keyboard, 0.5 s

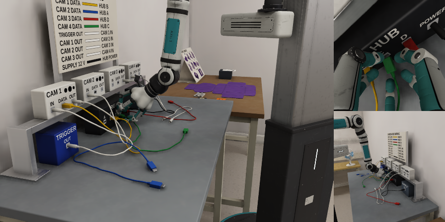R -177 347 1128, -73 65 22, 62 76 -20, 46, tips 0 -29 146, 27 -9 146, 17 26 147, -18 28 147, -27 -9 146. Base. Camera 401, 0 29 96, 100 0 0

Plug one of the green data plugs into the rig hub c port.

> d1 f5 s2 l1 x8 thumb 0 3 0 index -3 1 -1 middle -2 -4 0 ring 3 -5 0 little 2 0 0
